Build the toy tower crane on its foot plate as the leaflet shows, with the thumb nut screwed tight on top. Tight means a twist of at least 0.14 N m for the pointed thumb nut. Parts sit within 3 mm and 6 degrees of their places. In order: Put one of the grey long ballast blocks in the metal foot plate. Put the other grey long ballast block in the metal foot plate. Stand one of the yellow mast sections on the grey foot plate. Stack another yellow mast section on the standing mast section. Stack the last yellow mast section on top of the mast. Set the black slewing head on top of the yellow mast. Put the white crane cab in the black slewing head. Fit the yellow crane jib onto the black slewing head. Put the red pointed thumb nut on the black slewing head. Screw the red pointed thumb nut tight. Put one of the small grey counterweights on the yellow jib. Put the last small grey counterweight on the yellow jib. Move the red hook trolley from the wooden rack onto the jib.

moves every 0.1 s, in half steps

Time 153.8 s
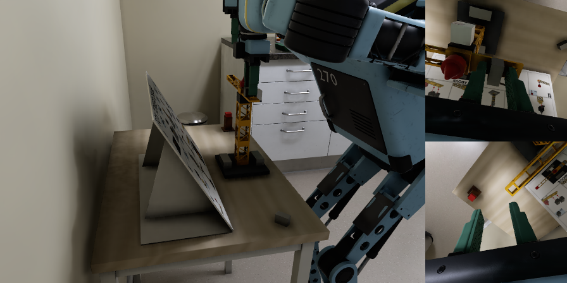C524 R520534507500600500461500408036e523492584 L524557451500600500518500402027e540511375

L500466500500496500500
L500452494500478500500
L502456480500450500500e518462486
L503476463500430500535
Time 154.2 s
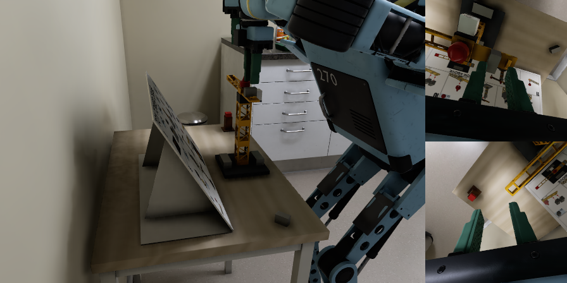C524 R520534507500600500461500408036e523492584 L524549449500600500536500407027e542505374

L503502453500424500500
L504520448500424500500
L504526448500424500500
L507528451500422500500e534504455
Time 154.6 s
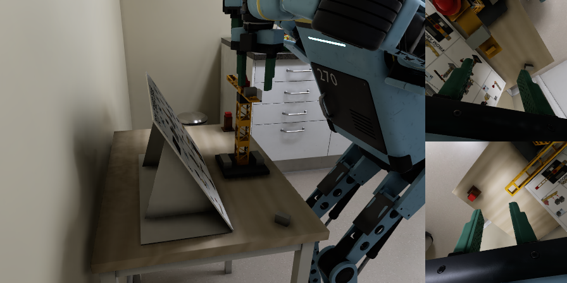C524 R520534507500600500461500408036e523492584 L525551438500600500581500441062e548505365

L508532453500422500500e533504460
L509536457500424500500e532506462
L510538459500424500500
L512540458498424501500
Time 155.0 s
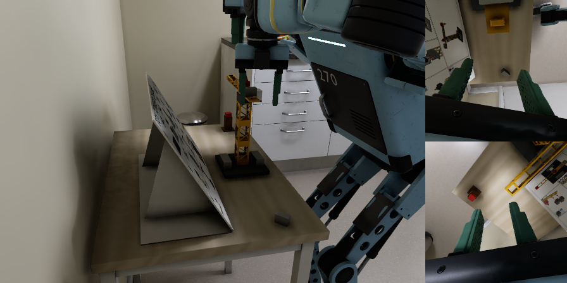C524 R520534507500600499461500408036e523492584 L526559428500600501600500495062e555506356

L512540460498424501500
L513542462500424500500
L513544464500422500500
L513544464500422500500e529516474
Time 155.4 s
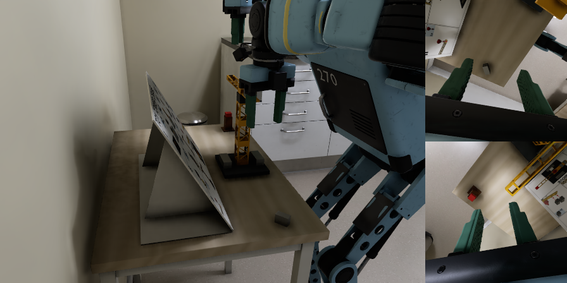C524 R520534507500600499461500408036e523492584 L529567421500600501590500544062e562511349

L514542466500424500500e529512478
L513544464500424500500e530516475
L514546466500424500500e530520477
L514544466498424501500
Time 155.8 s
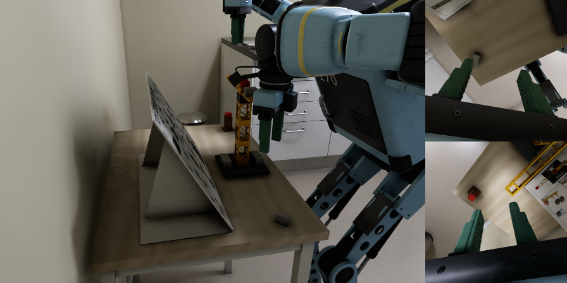C524 R520534507500600499461500408036e523492584 L531576413500600501552499586062e568514344

L515544468498422501500
L515544468500422500500
L514544466500424500500
L514544466500424500500e529520486
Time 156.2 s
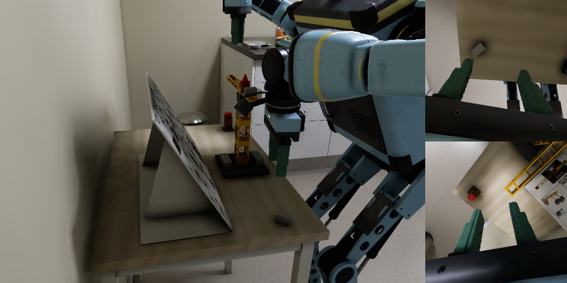C524 R520534507500600499461500408036e523492584 L535587405500600501489499599062e575520339

L515546468500424500500e532518483
L513546470500424500500e529522486
L512550473498424501500e522528491
L506550481498430501500e515528493
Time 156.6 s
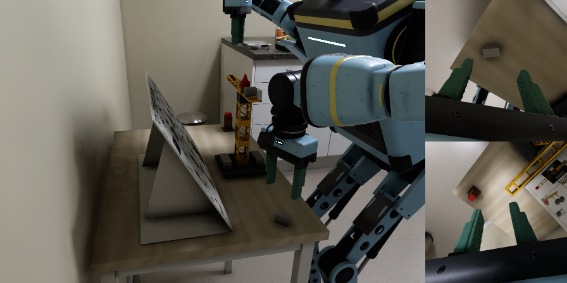C524 R520534507500600500461500408036e523492584 L537598398500600500437499577062e581525336

L504550492500442500500e502524499
L501536497500460500500
L500516500500482500500
hold
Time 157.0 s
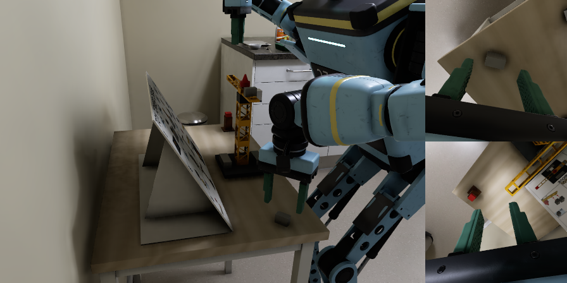C524 R520534507500600500461500408036e523492583 L538605397500600501416500555062e581529336

L500500500500500500500
hold
L500512500500502500500
L499530498498506501500
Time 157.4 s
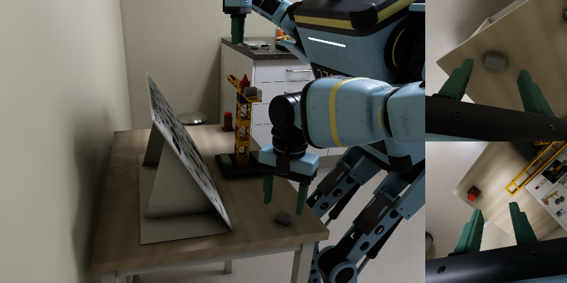C524 R520534507500600500461500408036e523492583 L538607397500600500417500556062e581529336

L501540497498506501480
L501538497
L502526499500502500500
L500512500
